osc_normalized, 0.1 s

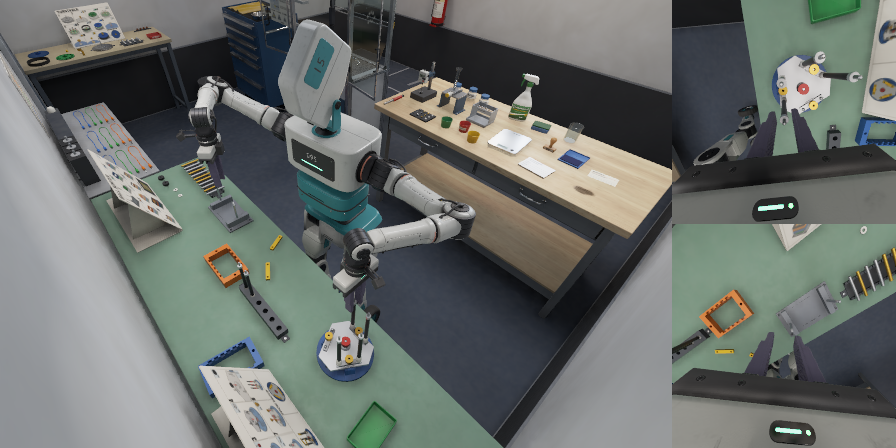R 355 -295 1111, 0 0 -100, -77 -64 0, 37. L 408 407 1047, 1 0 -100, 100 -8 1, 29. Base. Camera 863 730 1935, -53 -46 -71, -65 76 0

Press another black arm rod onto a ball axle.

[0.000, 0.000, 0.000, 0.000, 0.000, 0.000, 0.42, 0.001, -0.007, 0.087, 0.000, 0.000, 0.000, 0.55, 0.000, 0.000, 0.000]
